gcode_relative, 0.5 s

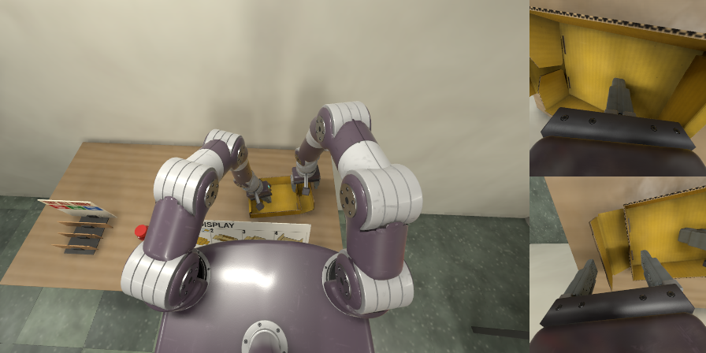R 435 -150 117, 1 -12 -99, -11 99 -12, 78. L 420 -4 15, 4 -41 -91, -9 91 -41, 0. Base. Camera 5 1 917, 51 1 -86, 3 -100 0

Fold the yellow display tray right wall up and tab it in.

T1 G91 G1 X2.1 Y-21.4 Z-28.2 A19.5 B2.3 C0.1 S78.4
